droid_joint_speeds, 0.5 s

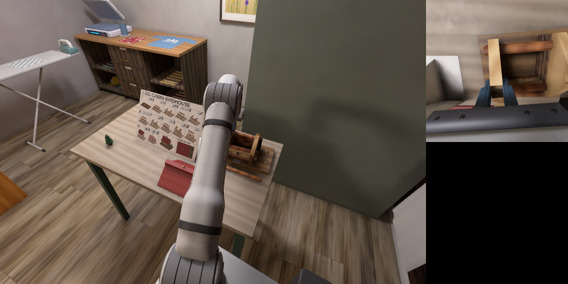R joints 70 56 61 0 63 11, 294 -656 163, 0 1 -100, -99 -16 0, 19. Torso joints 615. Base. Head -59 42. Camera -34 79 793, 38 -64 -67, -86 -51 0

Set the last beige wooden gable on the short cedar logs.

[0.00, 0.03, 0.03, 0.00, -0.08, 0.00, 0.91, 0.000, 0.000, 0.000, 0.000, 0.00, 0.00]
